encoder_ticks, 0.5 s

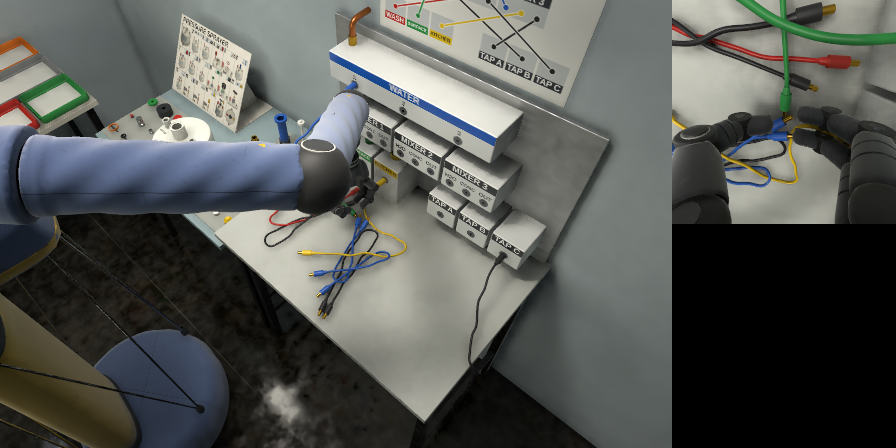R joints 74 33 -103 77 -69 -12 134, 821 -277 843, 0 -8 -100, 100 -1 0, 24, tips 0 -24 159, 15 23 161, -15 22 160. Torso joints 920. Base. Camera 255 -969 1961, 35 49 -80, 76 -64 -6
2892,2427,871,2921,1266,1915,3578,24,0,-24,159,15,23,161,-15,22,160,920,0,0,2048

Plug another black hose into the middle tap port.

2891,2430,869,2931,1262,1912,3578,26,0,-25,159,15,23,161,-15,25,161,920,0,0,2048
